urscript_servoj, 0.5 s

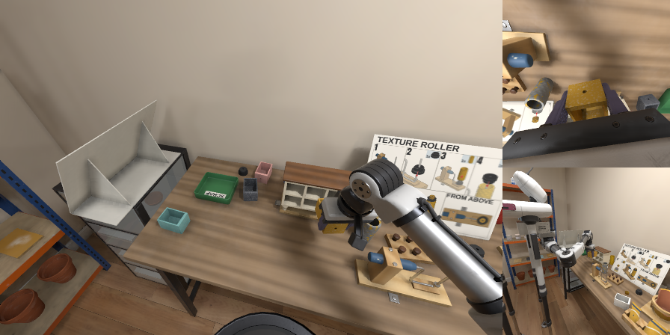R joints 93 84 -75 133 90 -94 29, 591 -156 151, 22 4 -98, -18 98 0, 56. Torso joints 659. Base. Camera 254 14 620, 75 12 -65, 16 -99 0
servoj([1.6242, 1.4659, -1.3048, 2.3229, 1.5641, -1.6438, 0.4993])
rq_move(125)
set_torso([0.659])
set_base([0.000, 0.000, 0.0000])

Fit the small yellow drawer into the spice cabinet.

servoj([1.7172, 1.4697, -1.3064, 2.2014, 1.5041, -1.6263, 0.5443])
rq_move(148)
set_torso([0.655])
